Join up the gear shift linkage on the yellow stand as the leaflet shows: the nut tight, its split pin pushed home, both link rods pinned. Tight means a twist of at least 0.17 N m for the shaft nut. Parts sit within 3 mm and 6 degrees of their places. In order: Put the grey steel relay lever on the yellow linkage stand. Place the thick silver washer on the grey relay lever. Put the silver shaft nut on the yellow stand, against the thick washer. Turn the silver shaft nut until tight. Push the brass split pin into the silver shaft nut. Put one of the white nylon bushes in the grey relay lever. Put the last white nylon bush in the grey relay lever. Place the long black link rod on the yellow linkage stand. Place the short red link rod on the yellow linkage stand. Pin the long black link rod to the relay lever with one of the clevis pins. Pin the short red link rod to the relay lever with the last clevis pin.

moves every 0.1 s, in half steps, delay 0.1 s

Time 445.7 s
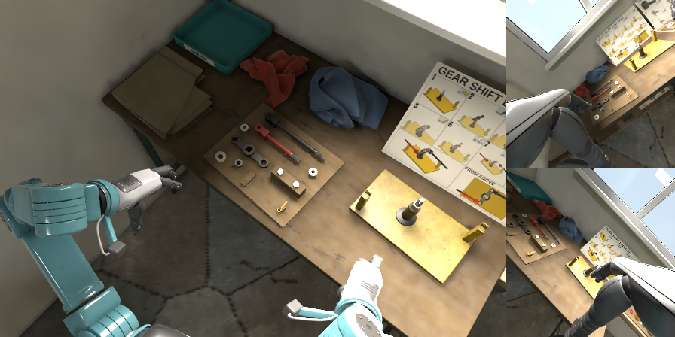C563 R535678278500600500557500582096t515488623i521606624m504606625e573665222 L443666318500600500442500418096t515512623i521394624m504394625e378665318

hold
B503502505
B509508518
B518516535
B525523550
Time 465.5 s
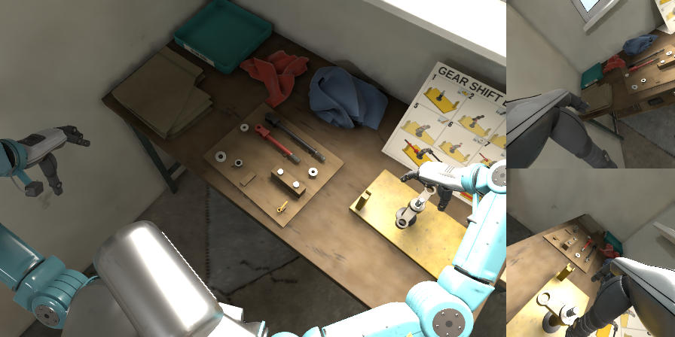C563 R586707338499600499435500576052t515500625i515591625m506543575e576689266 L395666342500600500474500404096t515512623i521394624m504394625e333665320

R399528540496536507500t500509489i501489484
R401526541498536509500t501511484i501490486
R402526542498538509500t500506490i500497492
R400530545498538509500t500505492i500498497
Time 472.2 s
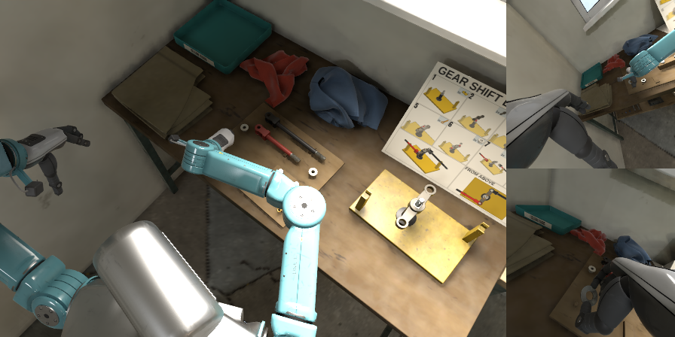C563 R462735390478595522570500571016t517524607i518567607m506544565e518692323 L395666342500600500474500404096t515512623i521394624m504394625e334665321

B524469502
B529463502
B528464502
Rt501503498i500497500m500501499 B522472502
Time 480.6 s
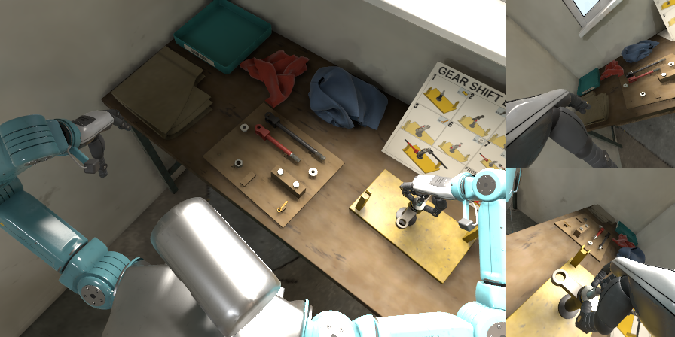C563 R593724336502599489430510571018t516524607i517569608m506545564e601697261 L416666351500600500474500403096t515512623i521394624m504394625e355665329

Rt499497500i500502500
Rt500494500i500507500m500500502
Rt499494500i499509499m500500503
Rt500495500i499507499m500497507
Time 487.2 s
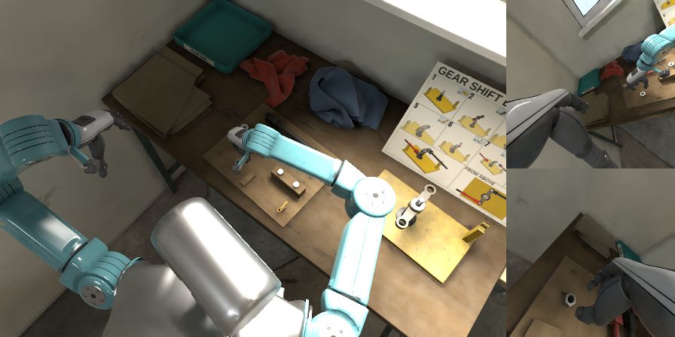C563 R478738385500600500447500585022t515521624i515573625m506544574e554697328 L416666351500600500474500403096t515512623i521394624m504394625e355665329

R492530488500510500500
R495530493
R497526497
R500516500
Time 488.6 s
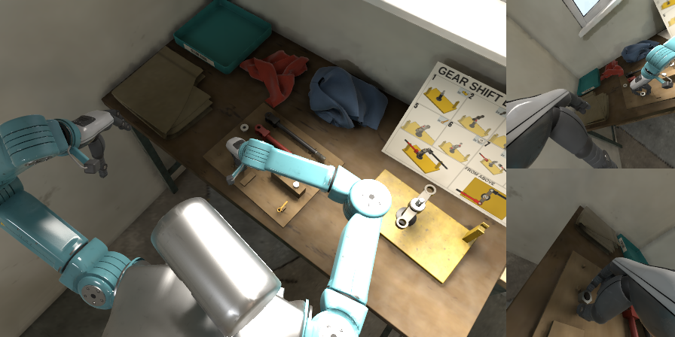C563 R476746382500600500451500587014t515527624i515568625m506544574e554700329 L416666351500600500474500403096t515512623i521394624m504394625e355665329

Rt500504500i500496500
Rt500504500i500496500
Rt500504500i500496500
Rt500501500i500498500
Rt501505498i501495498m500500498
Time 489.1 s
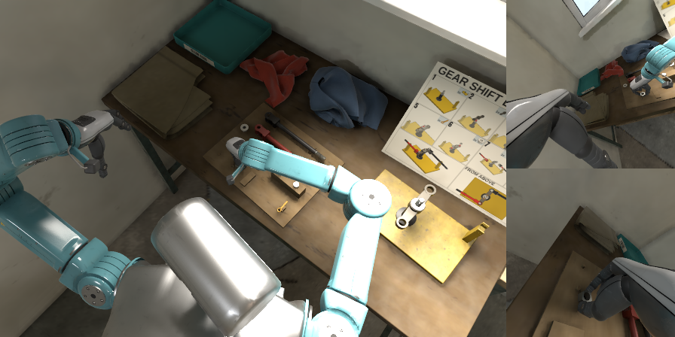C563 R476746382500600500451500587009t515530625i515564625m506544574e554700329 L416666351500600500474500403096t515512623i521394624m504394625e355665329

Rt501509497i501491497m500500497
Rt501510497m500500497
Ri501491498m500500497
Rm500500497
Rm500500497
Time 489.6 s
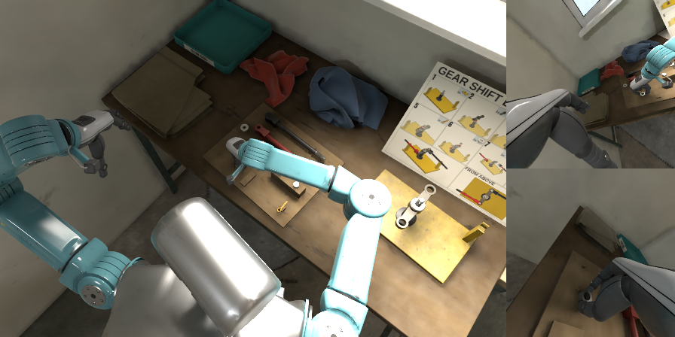C563 R476746382500600500451500587007t515531624i515563625m506544570e554701329 L416666351500600500474500403096t515512623i521394624m504394625e355665329

Rm500500497
R503490500
R504472501m500500497
R517458496500496500500
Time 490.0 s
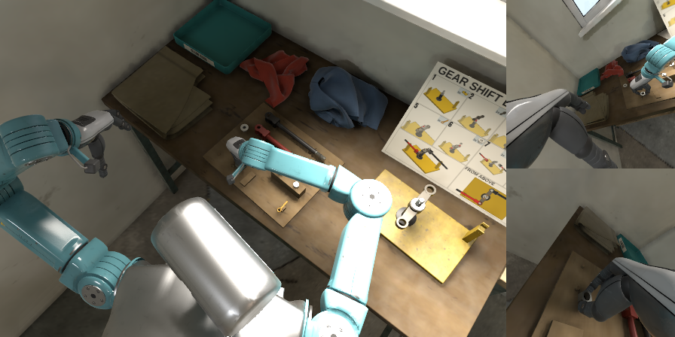C563 R476744383500600500451500587008t515531624i515563625m506544567e554700329 L416666351500600500474500403096t515512623i521394624m504394625e355665329

R536456489500492500500m500500497e536474484
R562458478500486500500e559478469
R582458468500482500500e575484457
R594458463500480500500m500501498e582490447
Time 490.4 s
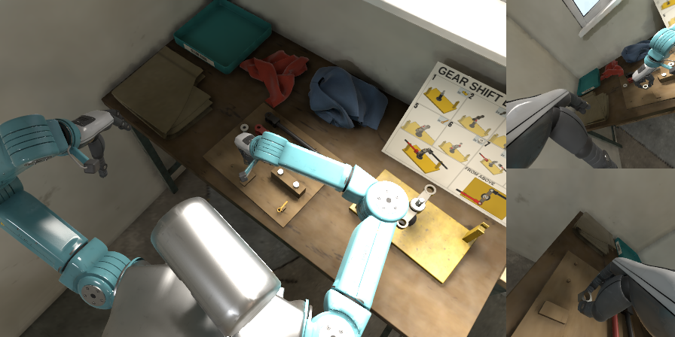C563 R488734378500600501444499583008t515531624i515563625m507544564e565695323 L416666351500600500474500403096t515512623i521394624m504394625e355665329

R600464463499478499500e581494441
R601464461497478500500e575496436
R597462460497478500500e567498436
R597460460499478499500e560496435
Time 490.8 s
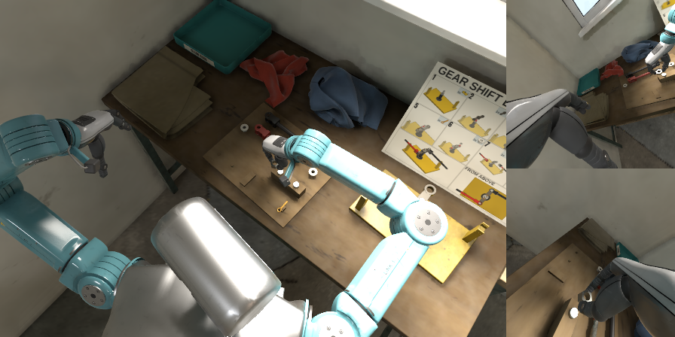C563 R508726370500600501432499573008t515531624i515563625m507545562e581694310 L416666351500600500474500403096t515512623i521394624m504394625e355665329

R600462460499476499500e553498434
R604460461500476500500e548498433
R605458457500478500500e541498435
R602460457497478500500e535498440
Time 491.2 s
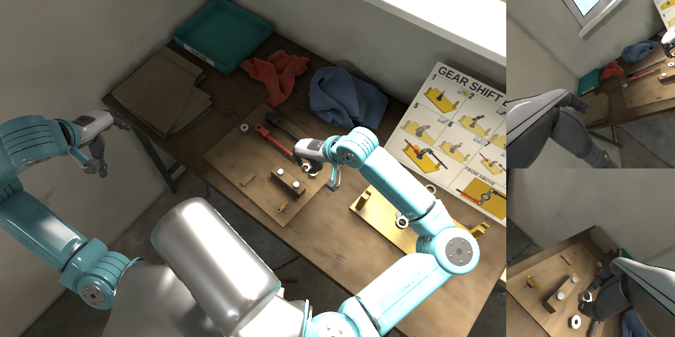C563 R529718362500600501421499561008t515531624i515563625m507545562e591694296 L416666351500600500474500403096t515512623i521394624m504394625e355665329

R599462457497478500500
R601462458499478499500
R603462463499478499500
R603468463499476499500
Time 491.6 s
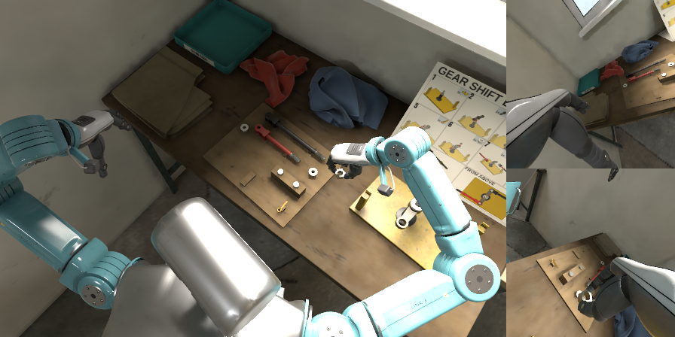C563 R549710353500600501412499548008t515531624i515563625m507545562e596694285 L416666351500600500474500403096t515512623i521394624m504394625e355665329

R607476461499476499500
R609488458499478499500e509496468
R608496457499478499500e508496470
R606500455499478499500e506496478
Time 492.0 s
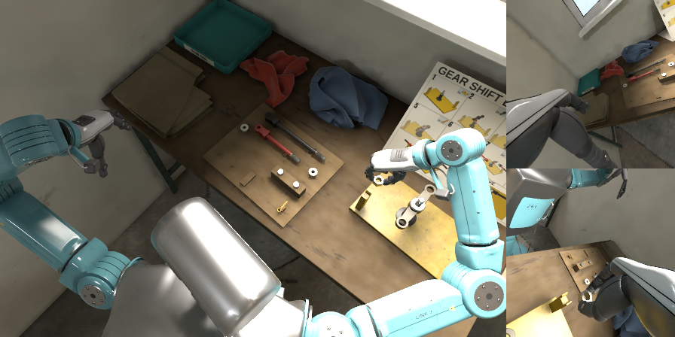C563 R568707346500600501406499535008t515531624i515563625m507545562e598694280 L416666351500600500474500403096t515512623i521394624m504394625e355665329

R607502458499478499500e504498490
R596506464499480499500e501496496
R575514473499482499500
R547514483499488499500
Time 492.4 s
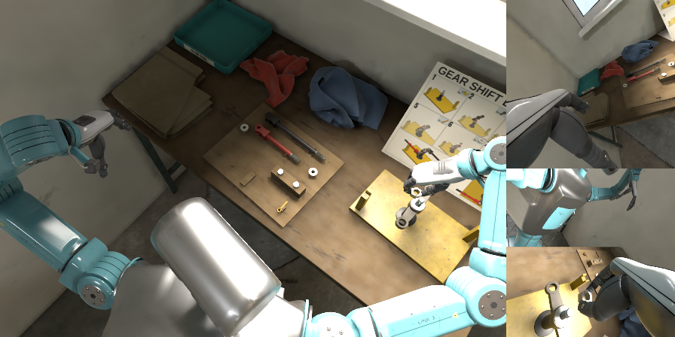C563 R590708337499600501402499519008t515531624i515563625m507545562e599693276 L416666351500600500474500403096t515512623i521394624m504394625e355665329

R521510492
R505504497499498499500
hold
R500500500499500499500
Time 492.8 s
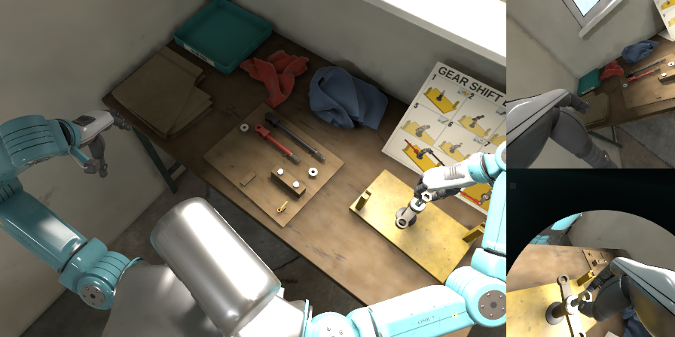C563 R593710336499600501401499516008t515531624i515563625m507545562e599693276 L416666351500600500474500403096t515512623i521394624m504394625e355665329

hold
hold
hold
R499502501
R499506501
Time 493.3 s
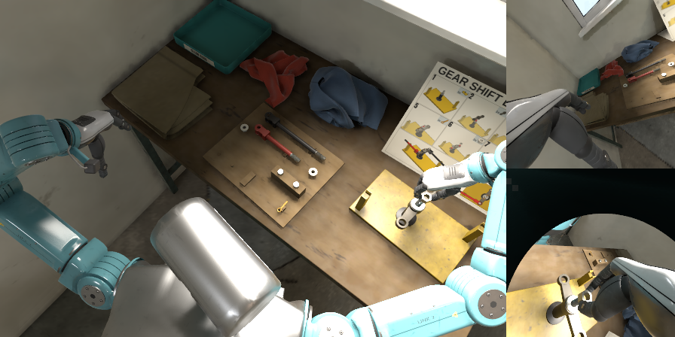C563 R593710336500600500401500517008t515531624i515563625m507545562e599693277 L416666351500600500474500403096t515512623i521394624m504394625e355665329

R497510503501500501500
R499512501
R499512501503500500500
R499512501
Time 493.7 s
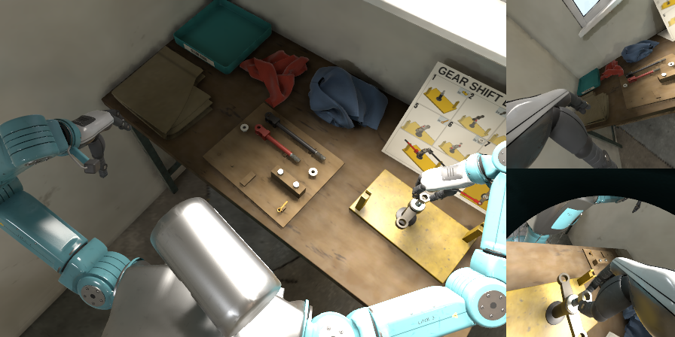C563 R592712336499600501401499517008t515531624i515563625m507545562e599694276 L416666351500600500474500403096t515512623i521394624m504394625e355665329

R499510501
R499510501
R500510500
R501510501
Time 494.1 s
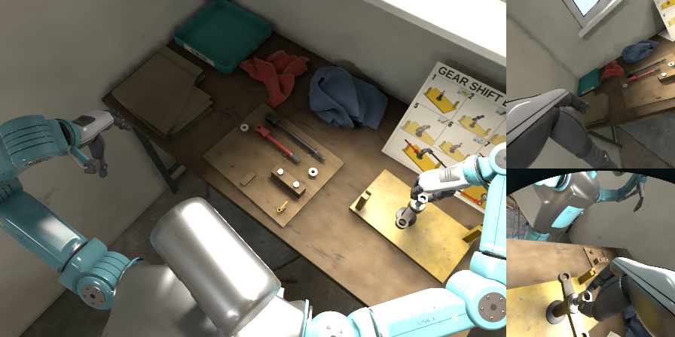C563 R592714336500600502401499517008t515531624i515563625m507545562e599695275 L416666351500600500474500403096t515512623i521394624m504394625e355665329

R503512500
R501512499
R500512497
R500510500
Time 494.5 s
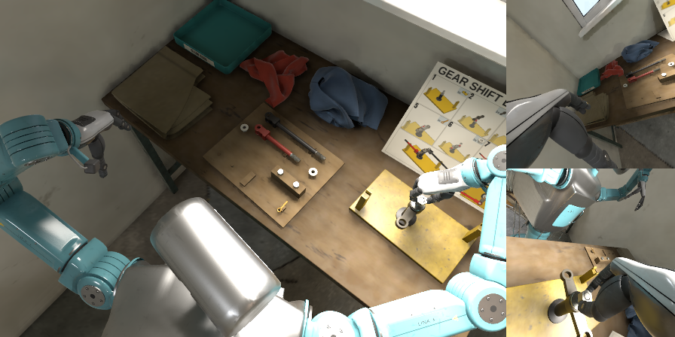C563 R592717336500600502401500517008t515531624i515563625m507545562e600696274 L416666351500600500474500403096t515512623i521394624m504394625e355665329

R500510500
R500512500
R500510500t499509498
R500500500
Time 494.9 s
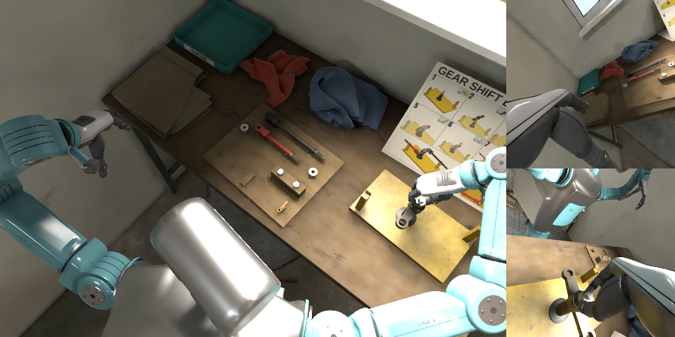C563 R592718336500600502401499517008t515531624i515563625m507545562e600697273 L416666351500600500474500403096t515512623i521394624m504394625e355665329

hold
hold
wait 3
R500502500500508500500
R501500501499546501500
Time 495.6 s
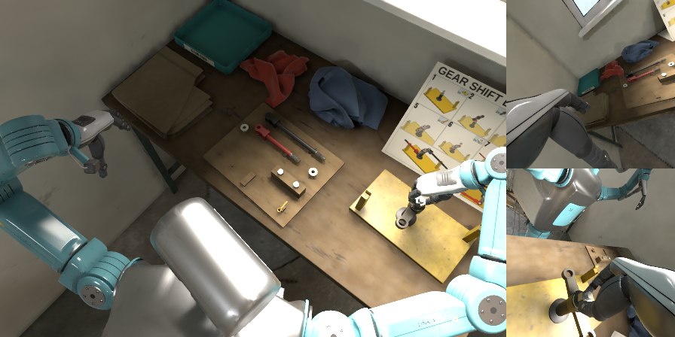C563 R592718336500600502402499519008t515531624i515563625m507545562e600697273 L416666351500600500474500403096t515512623i521394624m504394625e355665329

R501500501499588501500
R500500500501612501500
R500500500501618501500
R499500501500620503500
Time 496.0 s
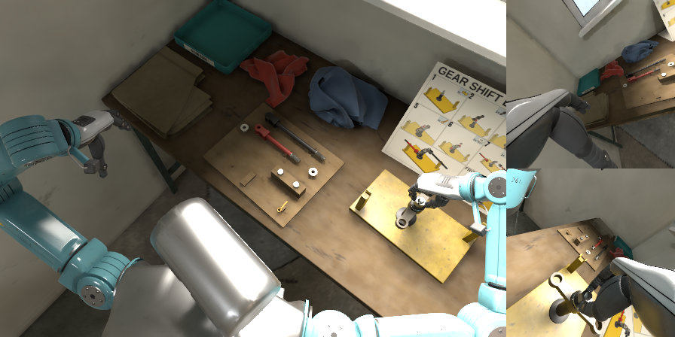C563 R592718336500600501437500578008t514531624i516563625m507545562e601697255 L416666351500600500474500403096t515512623i521394624m504394625e355665329

R497500503503612503500t502509497i501491497
R497500503503570503500
R499500501503528503500
hold
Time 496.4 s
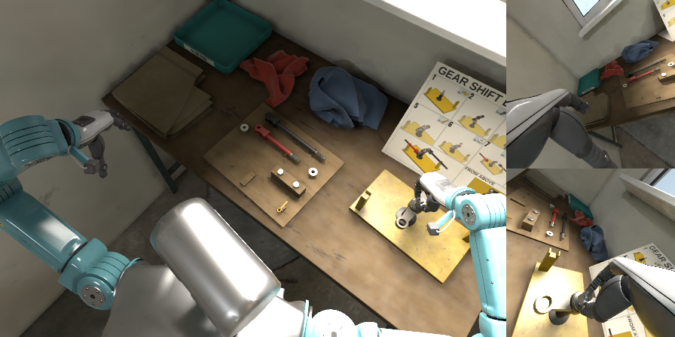C563 R592718337500600502485498599009t513529624i515562625m507545562e600696246 L416666351500600500474500403096t515512623i521394624m504394625e355665329

R499498501
hold
Rt502505499i501497499
Rt500501500i500501500
Rt500499500
Rt500499500i500502500
Rt501498500i500502500
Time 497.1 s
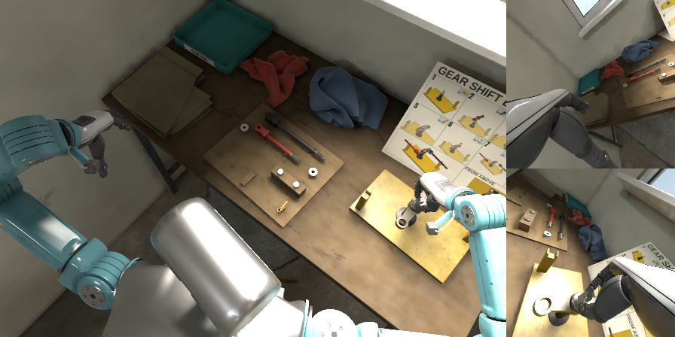C563 R592718337499600502485498599012t512527624i516563625m507545562e600696246 L416666351500600500474500403096t515512623i521394624m504394625e355665329

Rt501498500i500503500
Rt502492500i500509501m500499504
Rt502486500i500515501m500499506
Rt501483500i499519501m500500507
Rt501482500i500519500m500500506
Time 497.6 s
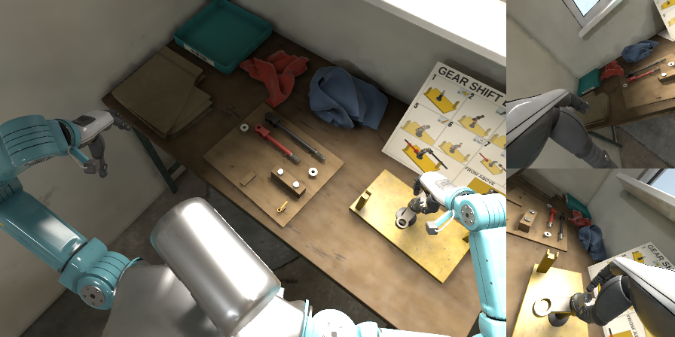C563 R592718337499600502485498599027t514517624i516575626m507544567e600696246 L416666351500600500474500403096t515512623i521394624m504394625e355665329

Rt501485500i500516500m500500506
hold
Rt500495500
hold
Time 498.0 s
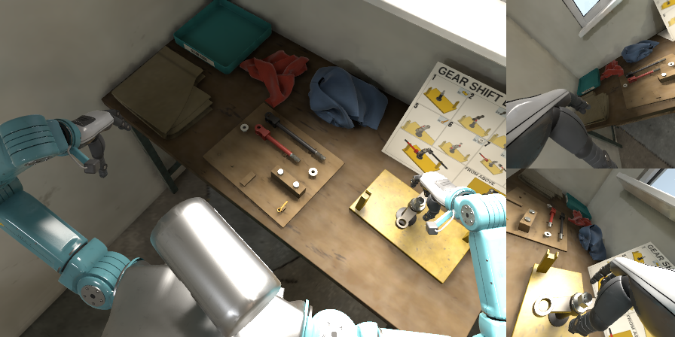C563 R592718337499600502485498599052t515501625i515593626m507544573e600696246 L416666351500600500474500403096t515512623i521394624m504394625e355665329

R501500496
R502500486
R504500474499500499500
R508500461
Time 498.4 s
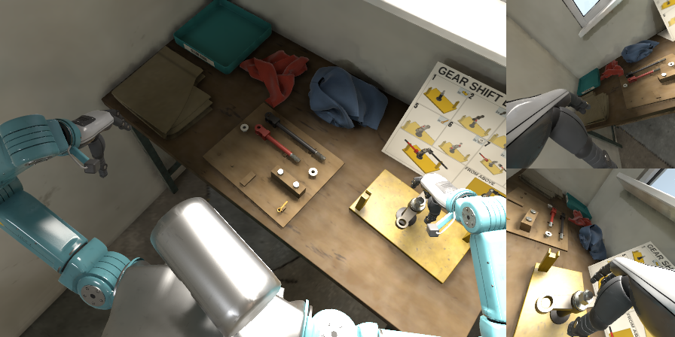C563 R592718335500600502485498599055t515499625i515594626m507544574e600696244 L416666351500600500474500403096t515512623i521394624m504394625e355665329

R512500460
R518500468
R518500476
R517500478
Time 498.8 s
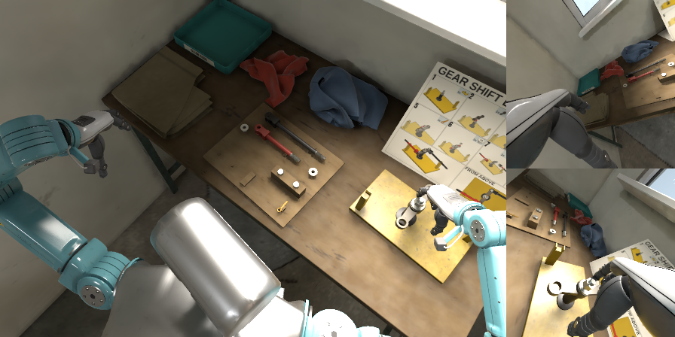C563 R595718328500600502485498599057t515499625i516598625m507544574e598695236 L416666351500600500474500403096t515512623i521394624m504394625e355665329

R510500477e494504479
R501502474i500493501e493506478
R491502476i501491501
R482500481i503489502
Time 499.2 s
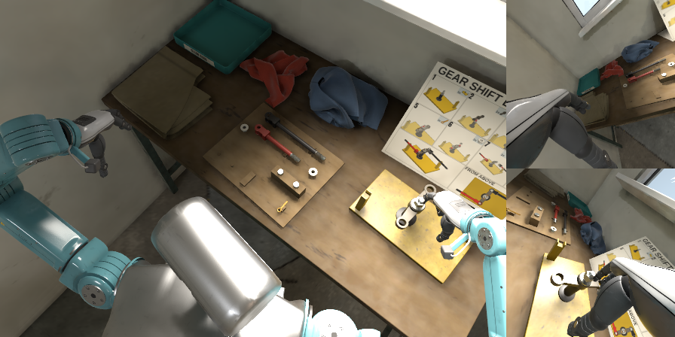C563 R597718323500600502486498599057t515499625i511598624m507544574e597695232 L417666352500600500474500403096t515512623i521394624m504394625e355665329

R475500489i504491502
R470500498i505492502
R471502509i505498501
R481502518i504503500
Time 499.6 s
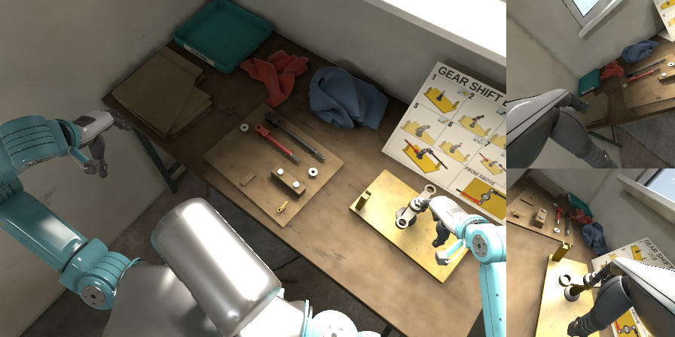C563 R593718322500600501486499599050t515499625i516584626m507544574e596695231 L416666351500600500474500403096t515512623i521394624m504394625e355665329

R491500522i502507500
R499498523i501509499
R507498522i500512499
R517500520i498512498
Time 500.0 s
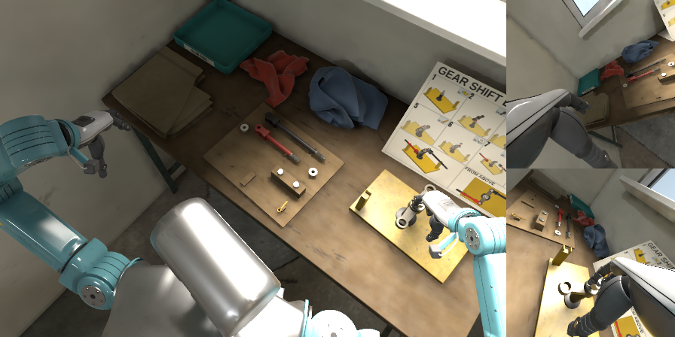C563 R591718326500600501485499599052t515499625i520588626m507544574e598695235 L416666351500600500474500403096t515512623i521394624m504394625e355665329

R523500513i496511498
R526500504i495506498
R521500494i495501499
R516500488
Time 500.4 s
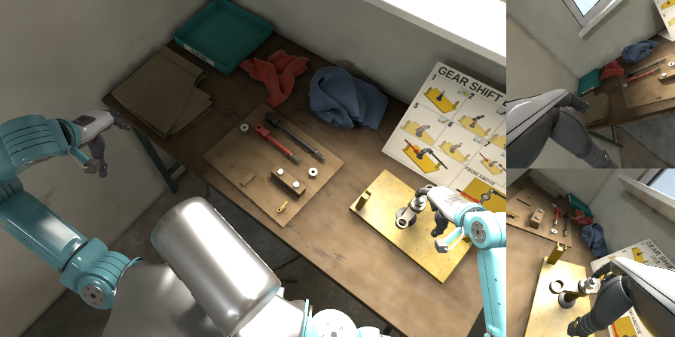C563 R595718327500600501485499599059t515499625i516602624m507544574e598696236 L416666351500600500474500403096t515512623i521394624m504394625e355665329

R509502481i498495501
R500502479i499494502
R492500479i500492502
R485500484i502489503
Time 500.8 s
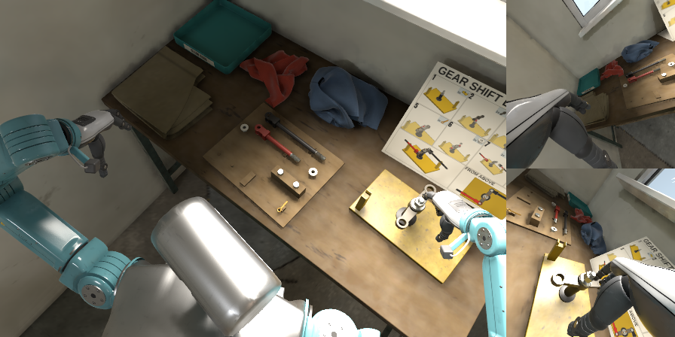C563 R597718324500600502486498599059t515499625i510604623m507544574e597695233 L417666352500600500474500403096t515512623i521394624m504394625e355665329

R478500489i505487503
R470500495i505486504
R465502504i506487503
R464502511i507487503
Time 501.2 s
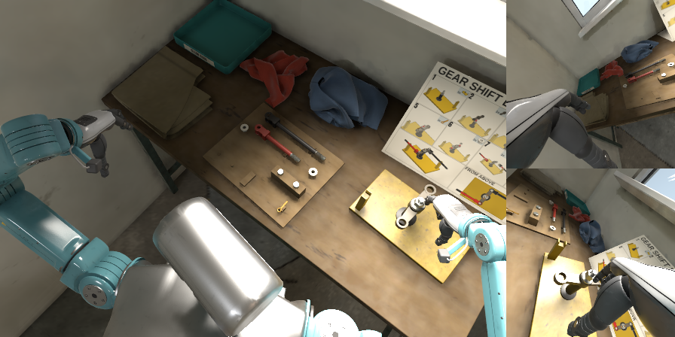C563 R596718323501600502491498600056t515499625i511598624m507544574e596695231 L417666351500600500474500403096t515512623i521394624m504394625e355665329

R464502516i507487502
R467504522i508489502
R473504522i508491501
R478506518i508495501
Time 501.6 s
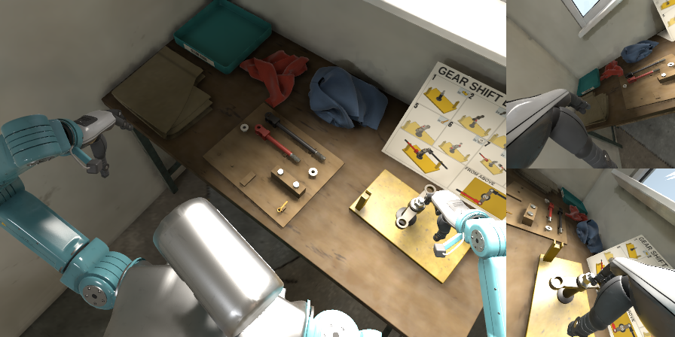C563 R596717326501600503492497600051t515499625i512587626m507544574e597695234 L417666351500600500474500403096t515512623i521394624m504394625e355665329

R487506512i508499501
R493506505i509503501
R498506496i509506501
R498506490i509507500
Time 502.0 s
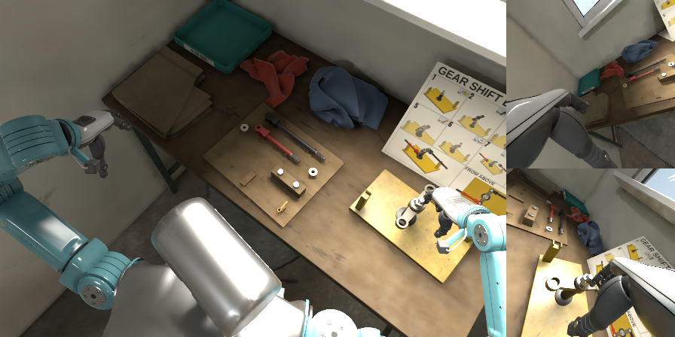C563 R597717327501600503488497599051t515499625i515587626m507544574e598695235 L416666351500600500474500403096t515512623i521394624m504394625e355665329

R495506485i508507500
R490506481i507505499
R482504481i506503500
R475502483
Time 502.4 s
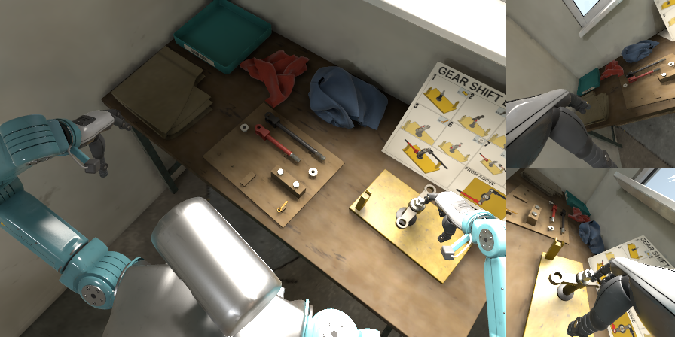C563 R598718323501600502488498599057t515499625i516599624m507544574e596695232 L417666352500600500474500403096t515512623i521394624m504394625e355665329

R468502491i506495501
R462502498i507492502
R458502505i509491503
R460502512i512490503
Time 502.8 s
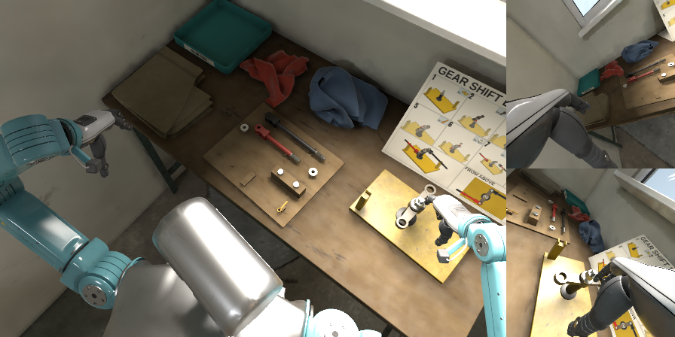C563 R596718322501600502491498600057t515499625i511599624m507544574e596695230 L417666351500600500474500403096t515512623i521394624m504394625e355665329

R461502517i512490503
R465504522i513491502
R470504522i513492502
R477506520i513494502
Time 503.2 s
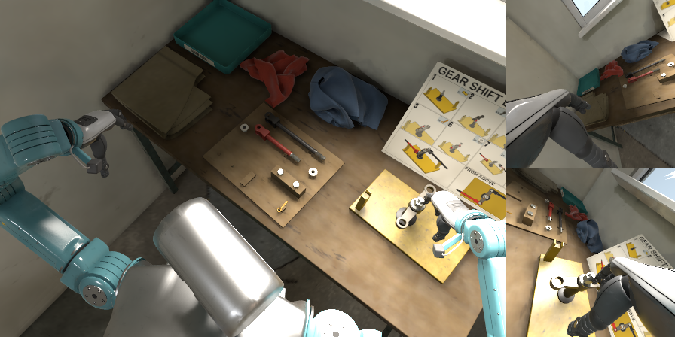C563 R596718326501600503492497600053t515499625i512591625m507544574e597695233 L417666351500600500474500403096t515512623i521394624m504394625e355665329

R484506512i514497502
R496504502i513493502
R515500489i505492501
R516502485i500493501
